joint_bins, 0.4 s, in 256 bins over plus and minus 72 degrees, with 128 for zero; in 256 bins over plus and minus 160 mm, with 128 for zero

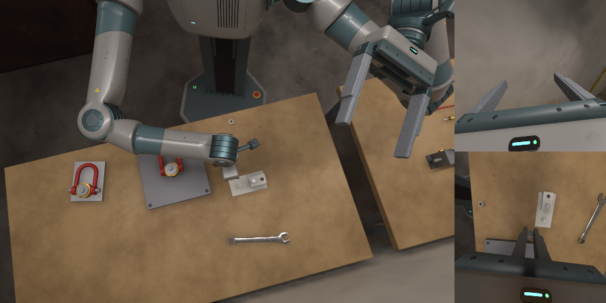R joints 78 6 -85 96 -102 91 -20, 528 104 1000, -1 7 -100, 94 33 2, 16. L joints 67 56 0 140 63 -92 -116, 533 343 1518, 97 -23 -7, -19 -90 40, 128. Torso joints 814. Camera 694 118 1976, -22 -3 -98, -13 99 0

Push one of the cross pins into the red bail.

138 123 111 131 130 140 137 1 128 128 128 128 128 128 128 255 129
